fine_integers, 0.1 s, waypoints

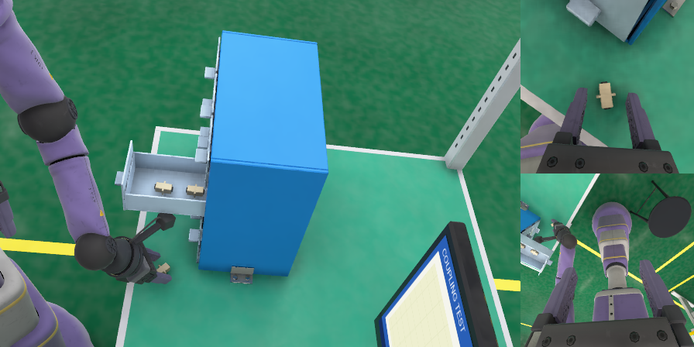R 378 5 520, 0 0 -100, 0 -100 0, 68. L 286 282 26, 15 58 -80, 97 -25 0, 42. Camera 677 -19 939, -37 52 -77, 69 71 14
37827,464,52032,31395,0,-22,6800,28567,28187,2584,-21021,-16248,-7047,4185

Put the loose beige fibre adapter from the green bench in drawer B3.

37785,455,51996,31407,-1,-11,6800,28732,28933,1697,-21144,-16133,-7068,4185
